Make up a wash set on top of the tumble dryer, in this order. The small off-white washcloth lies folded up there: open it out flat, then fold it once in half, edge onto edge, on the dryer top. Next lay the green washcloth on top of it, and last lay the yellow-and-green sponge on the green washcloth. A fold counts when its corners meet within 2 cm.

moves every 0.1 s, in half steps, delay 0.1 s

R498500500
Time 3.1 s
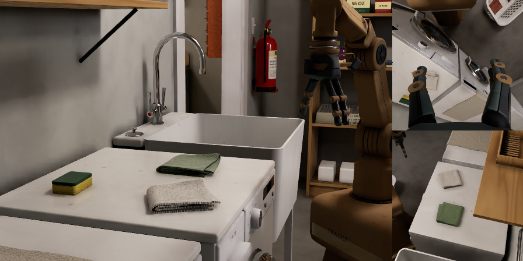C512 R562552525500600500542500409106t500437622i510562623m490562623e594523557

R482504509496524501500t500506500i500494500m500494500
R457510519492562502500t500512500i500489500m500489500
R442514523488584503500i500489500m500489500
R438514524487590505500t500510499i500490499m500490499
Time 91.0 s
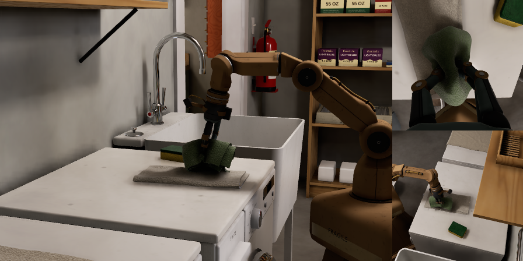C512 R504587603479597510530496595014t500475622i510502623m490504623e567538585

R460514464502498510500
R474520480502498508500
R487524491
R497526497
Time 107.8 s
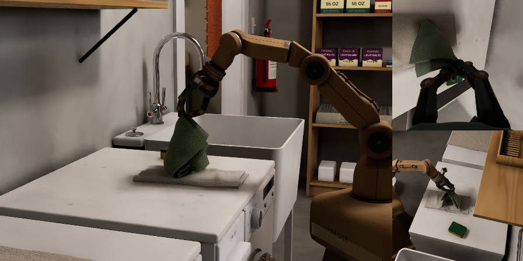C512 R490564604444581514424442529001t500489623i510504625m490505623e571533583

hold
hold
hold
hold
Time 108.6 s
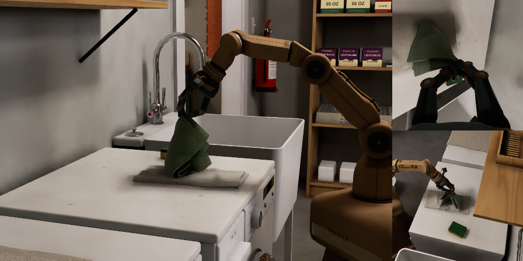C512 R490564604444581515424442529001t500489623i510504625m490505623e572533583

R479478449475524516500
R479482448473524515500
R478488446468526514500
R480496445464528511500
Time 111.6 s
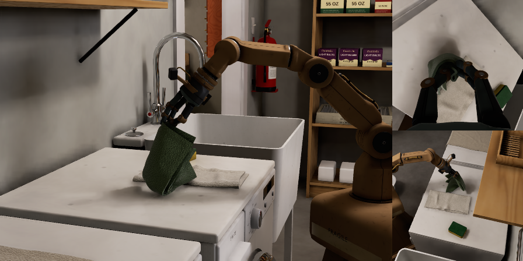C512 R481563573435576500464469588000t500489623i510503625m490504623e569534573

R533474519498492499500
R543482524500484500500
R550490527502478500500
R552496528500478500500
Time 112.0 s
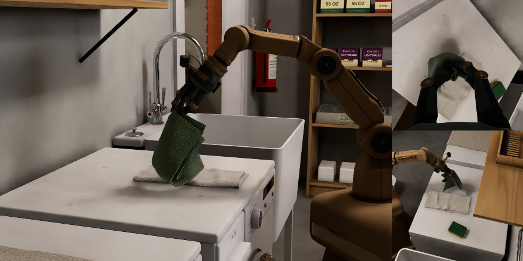C512 R488557576435576495458470585000t500489623i510503625m490504623e576529576

R552498528500478498500
R550500527500482498500
R545504524500488498500
R539506523501494498500
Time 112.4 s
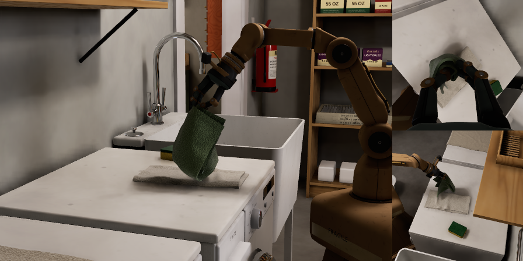C512 R500556582436576484445470578000t500489623i510503625m490504623e587523579

R532508521
R517506512
hold
hold
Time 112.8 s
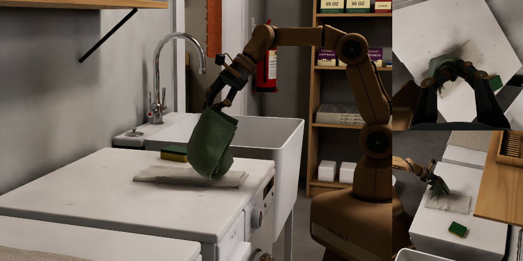C512 R507558586437576483442470576000t500489623i510503625m490504623e592521579

hold
hold
hold
hold
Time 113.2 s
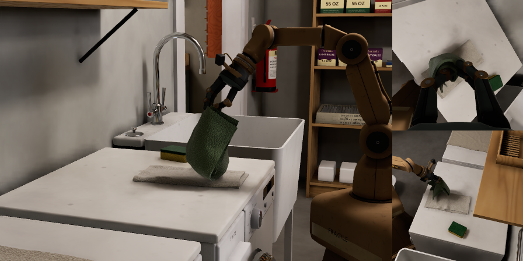C512 R507558586438576483442470576000t500489623i510503625m490504623e592521579

hold
hold
hold
hold
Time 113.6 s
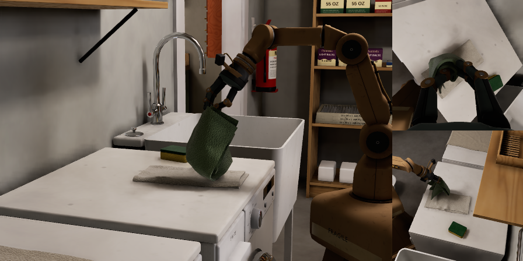C512 R507558586438576483442470576000t500489623i510503625m490504623e592521579

hold
hold
hold
hold
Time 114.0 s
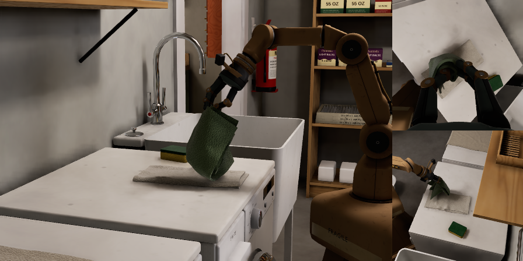C512 R507558586438576483442470576000t500489623i510503625m490504623e592521579

hold
hold
hold
hold
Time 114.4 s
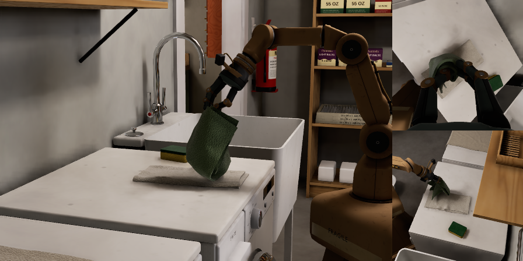C512 R507558586438576483442470576000t500489623i510503625m490504623e592521579

hold
hold
hold
R491514506
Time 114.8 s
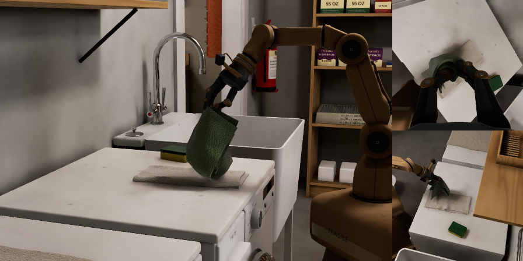C512 R507558586438576483442470576000t500489623i510503625m490504623e592521579

R484526510500498500500
R481528513
R479526514502496501500
R475526516510486506500
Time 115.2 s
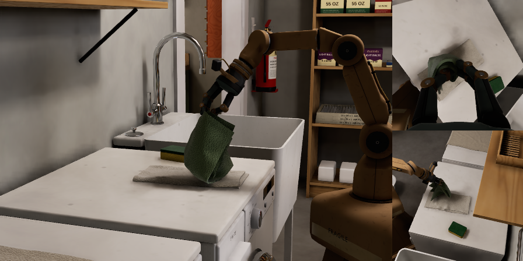C512 R505562588438576482442470575000t500489623i510503625m490504623e590522580

R472524519515476509500
R472520521517472510500
R472520521519472512500
R474520521520472514500
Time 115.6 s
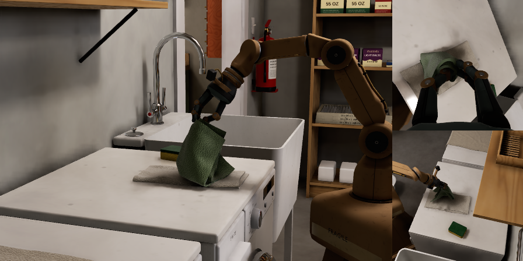C512 R499567592436575480433460562000t500489623i510503625m490504623e584525583

R477522522520470516500
R477522522522468515500
R476522520523468517500
R478522520523468517500
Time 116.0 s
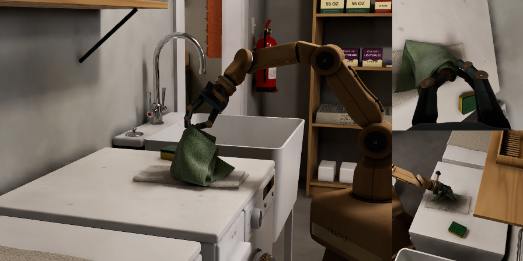C512 R494572597434571476426444538000t500489623i510503625m490503623e579529587

R482522519520470516500
R488514511513482511500
R495504503
hold
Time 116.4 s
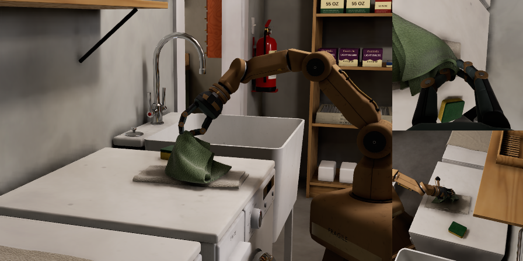C512 R490576600431567472428432515000t500489623i510503625m490503623e576533591

hold
hold
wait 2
R501512514507488504500
R505526528515478511500
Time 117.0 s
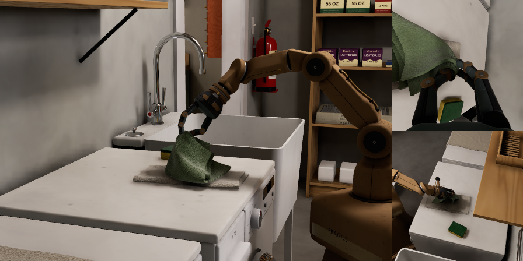C512 R490576600431567472428432515000t500489623i510503625m490503623e576533591

R504532534516474515500
R504530532516474515500
R503532528515476513500
R502534524515478511500
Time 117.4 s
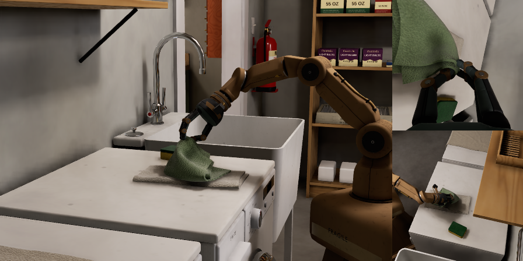C512 R491582607430563467435425494000t500489623i510503625m490503623e574537596

R499534521515478511500
R497532519515480509500
R491530515514482507500
R488526509514484507500
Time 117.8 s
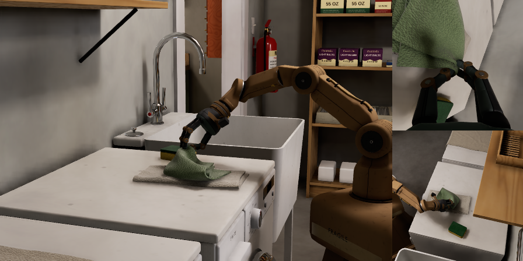C512 R491589611431562462443421475000t500489623i510503625m490503623e572543602

R487524505512484507500
R486520503510486506500
R490512502507492502500
R496504501502498501500
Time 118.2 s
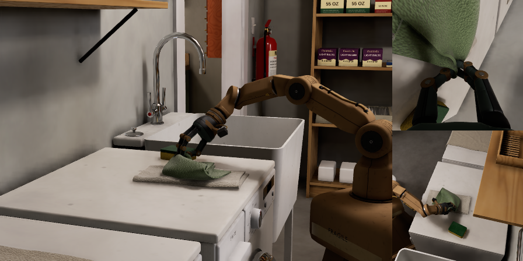C512 R488594613433561459451421462000t500489623i510503625m490503623e568550604

R498500500
hold
hold
R507502502500498500500
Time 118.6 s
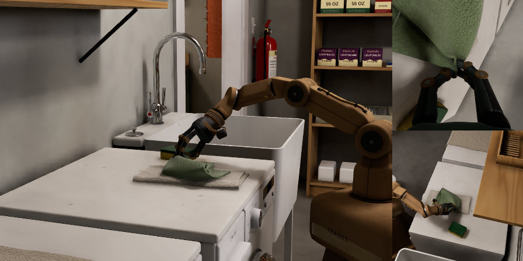C512 R488595613433561459452421461000t500489623i510503625m490503623e568551605

R516502506500496500500
R521502509500496500500
R520504507500496500500
R512502505
